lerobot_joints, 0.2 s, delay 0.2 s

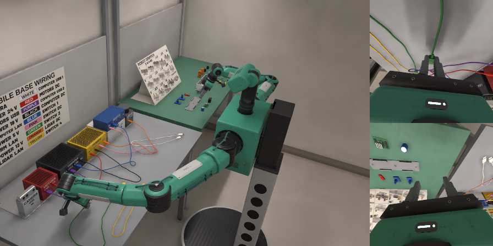R joints 99 100 -85 127 93 -77 10, 436 -465 174, 39 13 -91, -32 95 0, 60. L joints 85 72 -92 63 115 -89 -103, 575 611 48, -2 -41 -91, 100 -6 0, 14. Torso joints 555. Base. Camera -149 1436 1178, 28 -80 -53, -92 -39 9
{"right_j1.pos": 98.5, "right_j2.pos": 99.5, "right_j3.pos": -85.1, "right_j4.pos": 127.4, "right_j5.pos": 92.9, "right_j6.pos": -77.4, "right_j7.pos": 9.6, "right_grip.pos": 55, "left_j1.pos": 85.2, "left_j2.pos": 71.5, "left_j3.pos": -92.0, "left_j4.pos": 63.3, "left_j5.pos": 115.3, "left_j6.pos": -88.5, "left_j7.pos": -103.2, "left_grip.pos": 13, "t1.pos": 555.2, "forward.pos": 0.0, "left.pos": 0.0, "turn_left.pos": 0.0}

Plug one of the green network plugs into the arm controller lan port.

{"right_j1.pos": 98.5, "right_j2.pos": 99.4, "right_j3.pos": -85.1, "right_j4.pos": 127.2, "right_j5.pos": 92.9, "right_j6.pos": -77.4, "right_j7.pos": 9.6, "right_grip.pos": 55, "left_j1.pos": 89.0, "left_j2.pos": 88.3, "left_j3.pos": -92.3, "left_j4.pos": 90.6, "left_j5.pos": 114.5, "left_j6.pos": -82.1, "left_j7.pos": -81.2, "left_grip.pos": 0, "t1.pos": 554.9, "forward.pos": 0.0, "left.pos": 0.0, "turn_left.pos": 0.0}
